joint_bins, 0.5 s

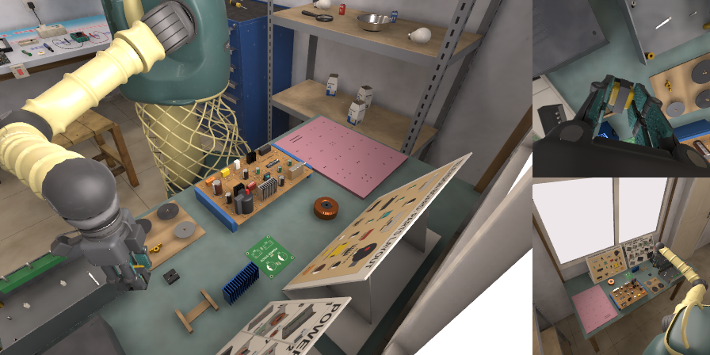R joints 120 115 78 92 76 105 -40, 323 -963 118, 0 0 -100, -28 96 0, 33. Torso joints 578. Base. Camera 644 -1177 629, -18 71 -68, 97 24 0

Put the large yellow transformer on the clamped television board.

128 134 126 170 137 134 130 54 128 128 128 128
